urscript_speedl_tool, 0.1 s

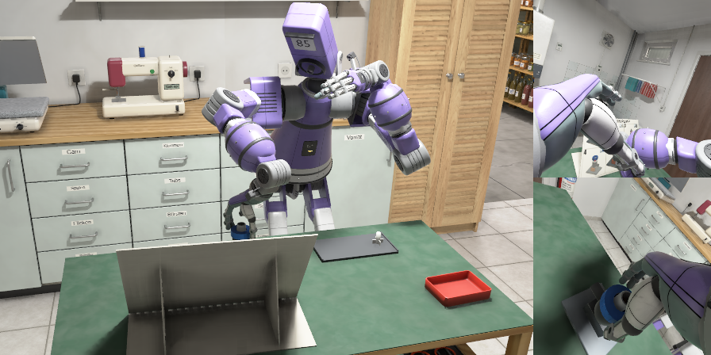R -58 726 1371, 0 100 0, -73 0 69, 74, tips 15 2 124, 23 91 126, 6 91 125, -10 40 66. L 159 363 1502, -87 41 -28, -8 44 90, 96, tips 15 12 123, 21 -106 124, 4 -106 125, -13 -107 122. Base. Camera 1650, 1 38 92, 100 -2 0

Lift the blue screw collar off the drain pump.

speedl(in_tool([0.000, 0.000, 0.000, 0.02, 0.00, 1.95]), a=5) # right
rq_move(57) # right
set_thumb([0.000, 0.000, 0.000]) # right
set_index([0.000, 0.000, 0.000]) # right
set_middle([0.000, 0.000, 0.000]) # right
set_ring([0.000, 0.000, 0.000]) # right
speedl(in_tool([0.000, 0.000, 0.000, 0.00, 0.00, 0.00]), a=5) # left
rq_move(0) # left
set_thumb([0.000, 0.000, 0.000]) # left
set_index([0.000, 0.000, 0.000]) # left
set_middle([0.000, 0.000, 0.000]) # left
set_ring([0.000, 0.000, 0.000]) # left
set_base([0.000, 0.000, 0.00])
